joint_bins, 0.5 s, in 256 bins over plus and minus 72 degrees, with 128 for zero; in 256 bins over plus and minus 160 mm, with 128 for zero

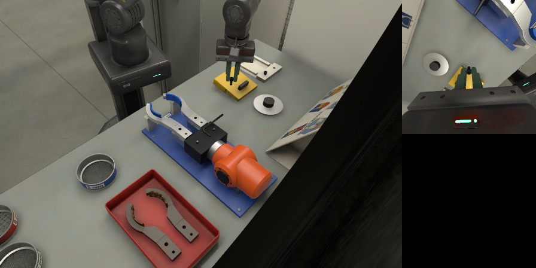R joints -33 32 92 0 55 -113, 477 194 140, 0 0 -100, -57 -82 0, 12. Torso joints 436. Base. Camera 1059 -277 723, -55 34 -76, 51 86 2

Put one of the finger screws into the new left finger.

149 126 127 128 131 73 20 128 128 128 128
